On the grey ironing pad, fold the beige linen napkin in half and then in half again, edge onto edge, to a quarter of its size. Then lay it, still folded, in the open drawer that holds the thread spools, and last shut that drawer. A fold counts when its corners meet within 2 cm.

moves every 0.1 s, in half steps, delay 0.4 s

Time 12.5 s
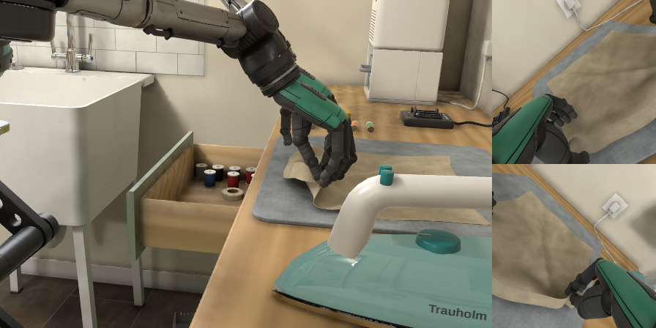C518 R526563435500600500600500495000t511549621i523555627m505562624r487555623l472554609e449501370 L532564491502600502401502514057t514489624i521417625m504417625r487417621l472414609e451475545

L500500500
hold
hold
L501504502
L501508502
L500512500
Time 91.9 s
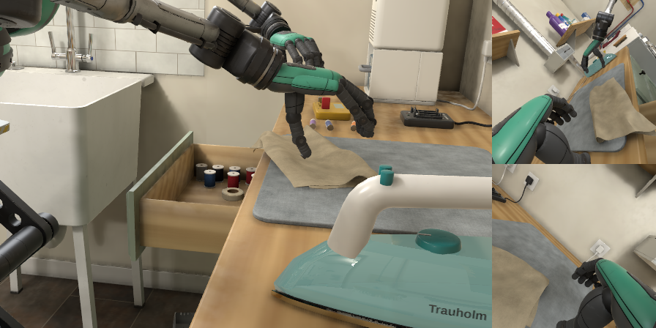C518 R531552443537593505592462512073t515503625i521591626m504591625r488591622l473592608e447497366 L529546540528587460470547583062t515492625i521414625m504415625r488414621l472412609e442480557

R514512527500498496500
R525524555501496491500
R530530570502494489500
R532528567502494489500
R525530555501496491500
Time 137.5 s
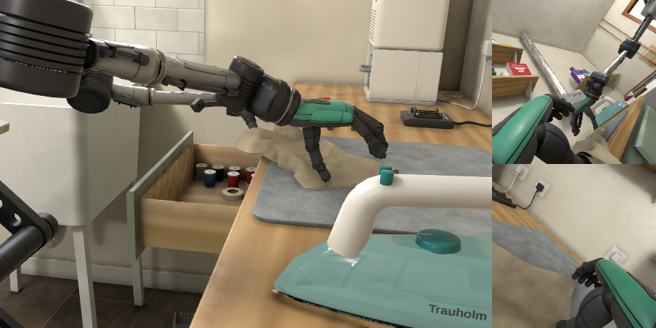C518 R542565460545589509587454516072t515504625i521591626m504591625r488591622l473592608e451515383 L510560510530545416493589545089t515505624i521401626m504401626r488401621l473403606e415555550

hold
Rt500497500 Lt500498500i500502500m500502500r500504500l500511503
L500502500t500495500i500504500m500504500r500506500l500514503
Rt500496500 L501504502i500504500m500504500r500506500l500512502
L501506502t500496500i500504500m500504500r500506500l500508501
L501504502t500496500i500503500m500505500r500506500l500507500
L501504504t500496500i500503500r500506500l500506500
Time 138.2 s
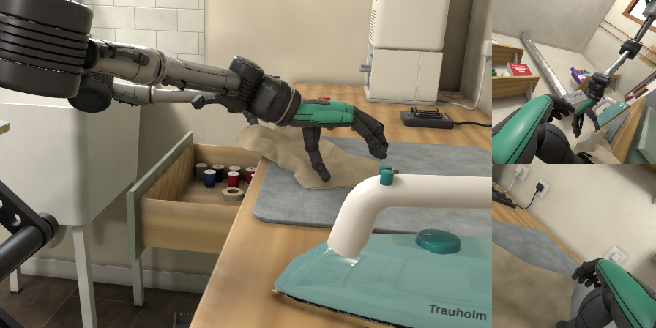C518 R542565460545589509587454516072t515503624i521591626m504591625r488591622l473592608e451515383 L510559510530545416493589545088t515504625i521402626m504401626r488402621l473406607e415555551

L501504504t500496500i500503500m500505500r500505500l500505500
L501504504t500496500i500503500m500505500r500505500l500506500
L501504502t500496500i500503500m500505500r500505500l500505500
L501502502t500496500i500504500m500505500r500505500l500505500
L501502502t500496500m500505500r500505500l500505500
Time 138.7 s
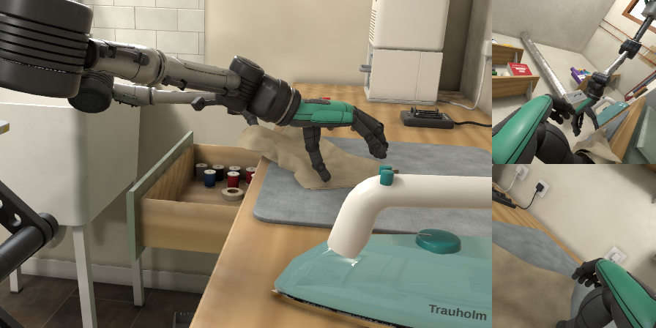C518 R542565460545589509587454516072t515503625i521591626m504591625r488591622l473592608e451515383 L510560511530545416493589545074t515497625i521408626m504409626r488413621l473423609e416555550

L501504502t500496500i500504500m500505500r500505500l500505500
Rt500496499 L501504502t500495500i500504500m500505500r500505500l500505500
L501504504t500495500i501504500m500505500r500505500l500505500
L501504504t500495500i501504500m500506500r500505500l500505500
Lt500495500i500504500m500506500r500505500l500505500
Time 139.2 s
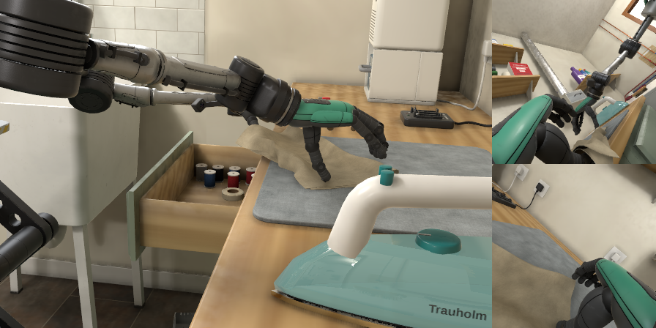C518 R542565460545589509587454516072t515503625i521591626m504591625r488591622l473592608e451515383 L510560511530545416493589545061t515491625i521413626m504417626r488421621l473431609e416555550

L501504502t500495500i500505500m500506500r500504500l500505500
Rt500496500 Lt500495500i500505500m500506500r500504500l500505500
L499504503t500495500i500505500m500506500r500504500l500505500
L499504503t500494500i500506500m500506500r500504500l500505500
L501504504t500494500i500506500m500506500r500504500l500505500
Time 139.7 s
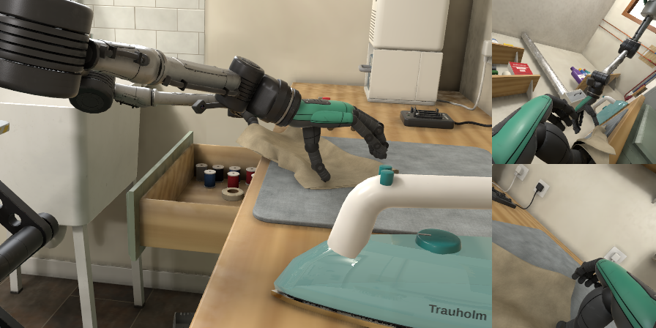C518 R542565459545589509587454516073t515503624i521591626m504591625r488591622l473592608e451515383 L511562512530545416493589545047t515484625i521420626m504425626r488429621l472439609e416555550

L501502504t500494500i500506500m500506500r500504500l500505500
L501504504t500494500i500506500m500506500r500504500
Lt500494500i500506500m500506500r500504500
L501504502t500494500i500506500m500506500r500504500
Lt500494500i500506500m500506500r500504500
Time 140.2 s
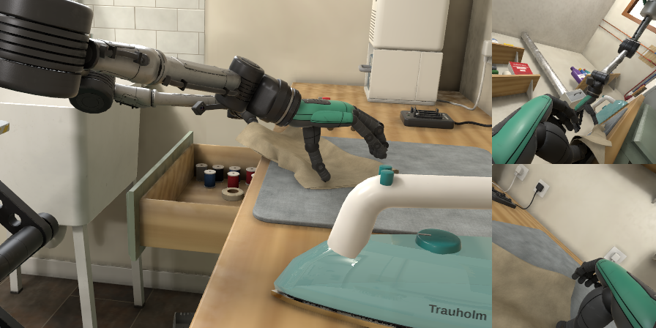C518 R542565460545589509587454516073t515503624i521591626m504591625r488591622l473592608e451515383 L511562513530545416493589545029t515476625i521428626m504435626r488435621l472447609e417555550

L501504502t500494500i500507500m500506500r500504500
L501504504t500494499i500507499m500506499r500504500
Lt500494499i500507499m500506499r500504500
L499504503t500495500i500506500m500505500r500505500
L499504503t499495500r500505500
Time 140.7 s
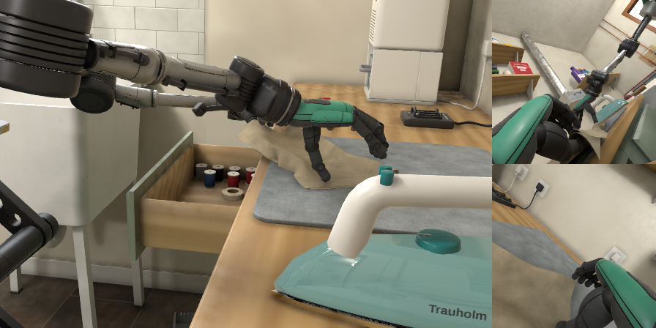C518 R542565460545589509587454516073t515503624i521591626m504591625r488591622l473592608e451515383 L511563514530545416493589545011t515467625i521438626m504445626r488441621l472451609e417555550

L499506503t500493500i500506499r500505500
L501504502t500496499i500508498r500505500
Lt501480493i499511496m500507496
Lt503465483i497519491m501512493
Lt506454473i497523487m502515491
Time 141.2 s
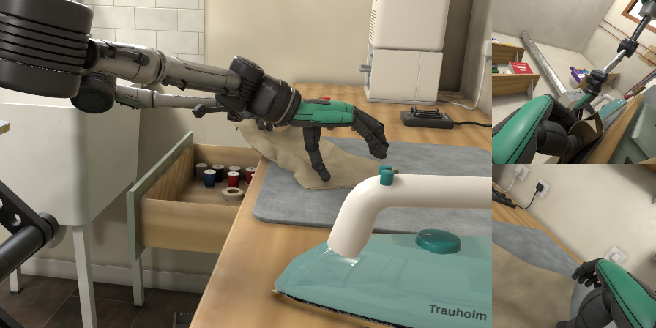C518 R542565460545589509587454516073t515503624i521591626m504591625r488591622l473592608e451515383 L510564514530545416493589545000t515463626i521446626m504451627r488448622l472451609e417555550

Lt506456474i496523488m502514492
hold
hold
hold
hold
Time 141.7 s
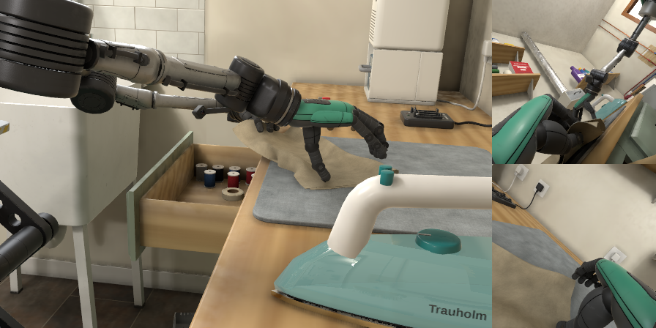C518 R542565460545589509587454516073t515503624i521591626m504591625r488591622l473592608e451515383 L511565515530545416493589545000t516461625i523449626m503451627r488453622l472451609e417555549

hold
L509488507503502501500
L518476513505506502500
Rt500497500 L528468517506508504500
L532466518508506504500
L541472517510506503500
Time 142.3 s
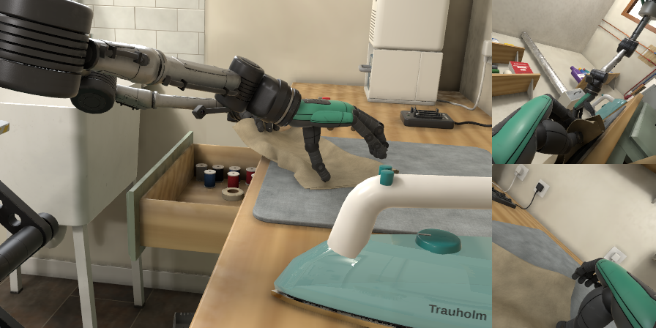C518 R542565460545589509587454516073t515503624i521591626m504591625r488591622l473592608e451515383 L511565515530545416493589545000t516460625i522448626m505450627r488453622l472451609e417555549

R499506498 L544480515510506503500
L545488513510506505500
L543494512510504505500
Rt499496500 L536496510508504504500
L526496507507504502500
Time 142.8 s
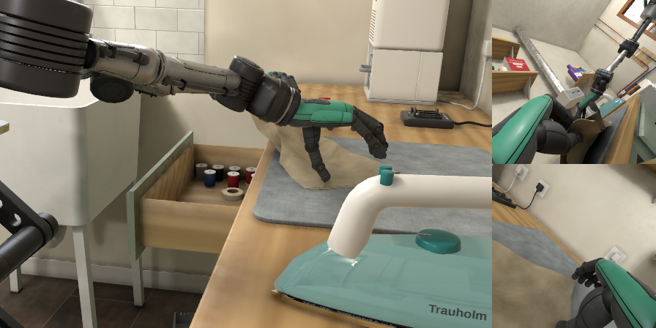C518 R542565460545589509587454516072t515503624i521591626m504591625r488591622l473592608e451515383 L517558519525551417493586550000t516460625i522448626m505450627r488453622l472451609e428549550

L515496505
Rt498495499
Rt497495499
hold
Rt496495499
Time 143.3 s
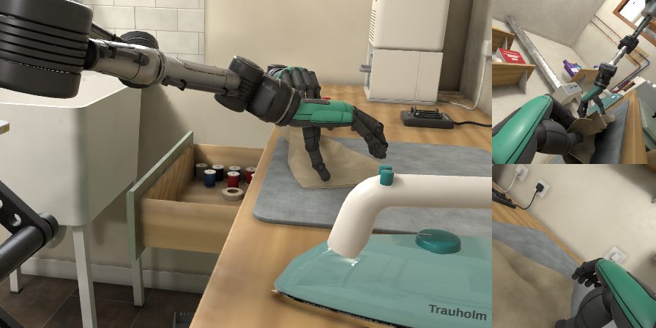C518 R542565460545589509587454516072t517504625i521591626m504591625r488591622l473592608e451515383 L527556522519557420493582557000t516460625i522448626m505450627r488453622l472451609e443539546

hold
Rt496495499 L500498500
Rt496495499 L504484492509498501500
Rt496495499 L506468481520498503500
Rt496495499 L507454472528500507500e483486530
L508450465533500507500
R501506497 L511448460532498505500
L512454457532498505500t505458475
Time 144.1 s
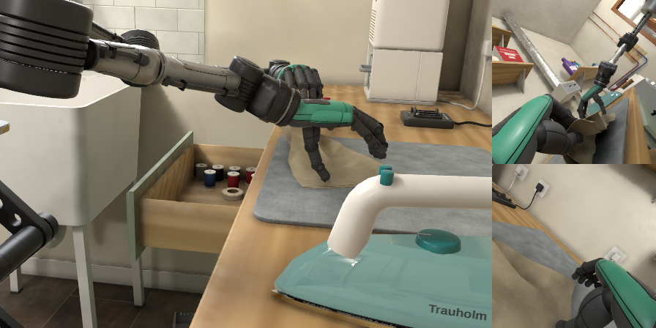C518 R542565460545589509587454516072t516503624i521591626m504591625r488591622l473592608e451515383 L528554521519561423492579561000t516460625i522448626m505450627r488453622l472451609e443539546

Rt497496500 L514460452533500507500
Rt497497500 L518466446533500507500
L521472441533500507500
L521476437533500507500
L519480437531500508500
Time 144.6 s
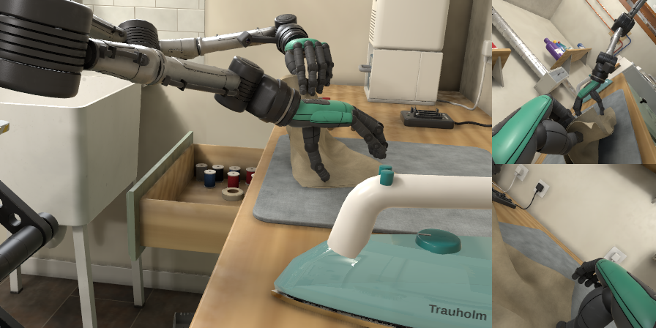C518 R542565460545589509587454516073t515503624i521591626m504591625r488591622l473592608e451515383 L530544512515581444487558580000t516459625i522447626m505450627r488453622l472451609e441534552

L519482444528498507500
L517484453524498506500m501516491
L514486463518500504500
L509492478511500502500
hold
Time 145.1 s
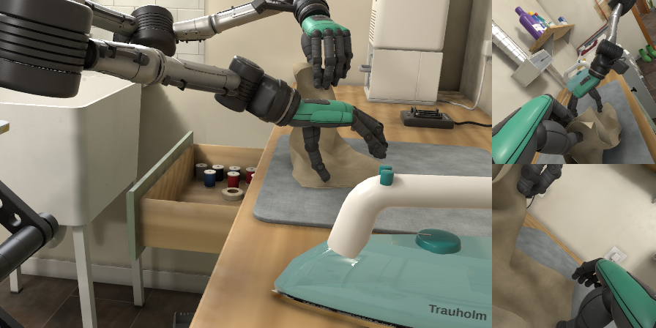C518 R542565460545589509587454516072t515503624i521591626m504591625r488591622l473592608e451515383 L535538498508595469483532593000t516459625i522447626m505450627r488453622l472451609e451526546

Lm503515491
L500500500
Rt498497499
hold
hold
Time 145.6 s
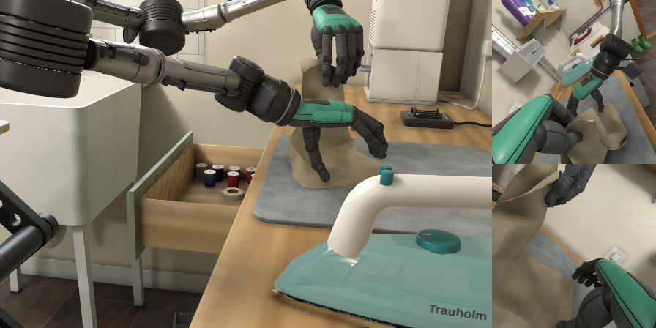C518 R542565460545589509587454516072t515503624i521591626m504591625r488591622l473592608e451515383 L537536493506598480481521596000t516459625i522447626m503450627r488453622l472451609e456521540

hold
R500482496
R500460487498500501500t498498500
R494446466499496503500t500500501
R484454440498492505500t502502501 L499500496502500499500
R477470415498488507500 L504502482504502500500
R472484402499486509500 L510504464507502502500
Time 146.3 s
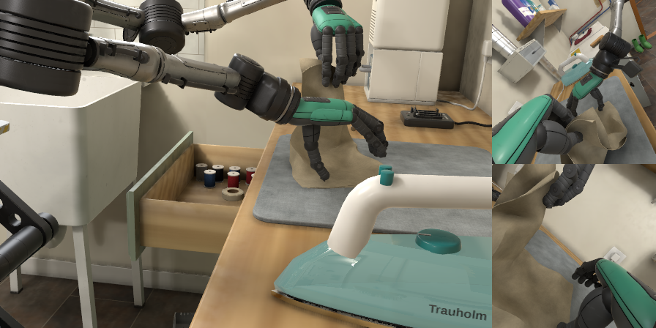C518 R542565459545589509588454516074t514502624i521591626m504591625r488591622l473592608e451514383 L537536493506598480482521596000t516459625i522447626m503450627r488453622l472451609e456521540

R472494397497484510500 L513506450509504501500
R473496401497484510500 L516508445511504502500
R474496414497486510500 L518508444513504501500
R476496424497488510500 L517510442513504501500
R481496437498490507500 L515512443511504500500
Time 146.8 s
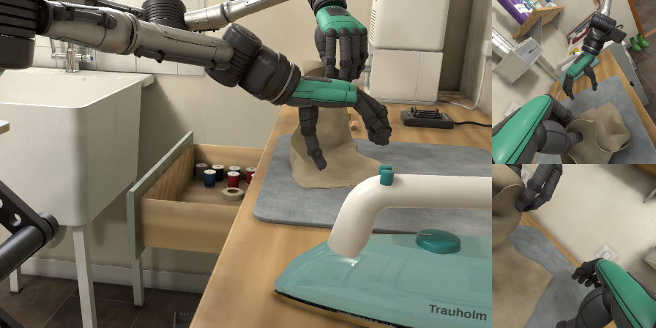C518 R537555441539591511588459524073t515502625i521591626m504591625r488591622l473592608e447506365 L539537488505598483482518597000t516459625i522447626m503450627r488453622l472451609e458520538

R485496448500492506500 L514514446509506501500
R492498469500496504500 L514518448508506499500
L514522448508506499500
L513524450508506499500
L511520455506506500500
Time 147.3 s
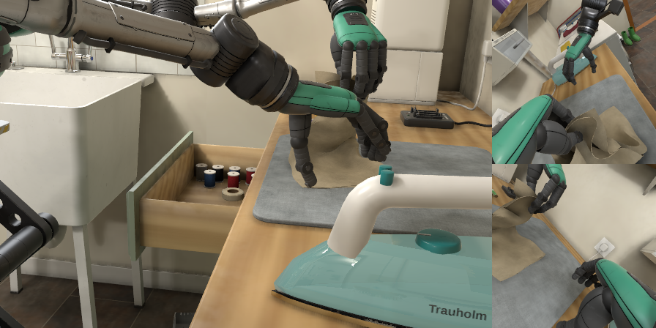C518 R531554421532594513587465534073t515503625i521591626m504591625r488591622l473592608e436500348 L543539474503600493486507599000t516459624i522447626m503450627r488453622l472451609e465516524

L509516462504504500500
L506512470504504499500
L504506482
hold
L501500502
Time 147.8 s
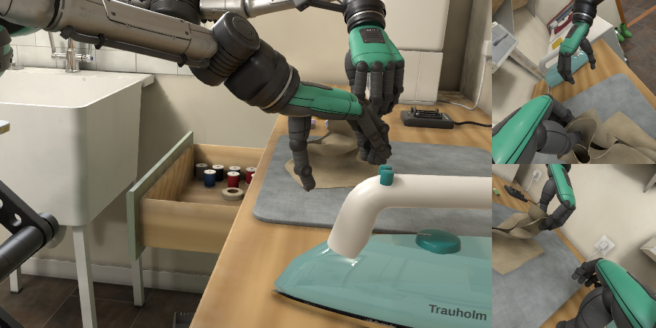C518 R530554418531594513587467535073t515503625i521591626m504591625r488591622l473592608e434498346 L546545463502600499491501600000t516459624i522447626m503450627r488453622l472451609e468511509

hold
hold
hold
hold
hold
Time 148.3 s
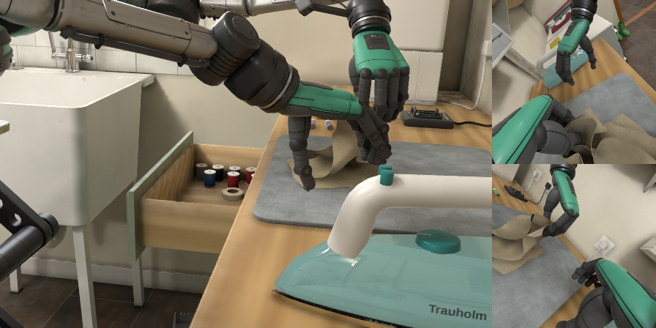C518 R530554418531594513587467535073t515503625i521591626m504591625r488591622l473592608e434498346 L548546459502600501493500600000t516459624i522447626m503450627r488453622l472451609e468508503

L496494523498498501500
L492486546496496500500
L487482567494494500500e490528583
L484480577494496500500
L483482581492496501500
L483484579491494499500
L483490579489494500500
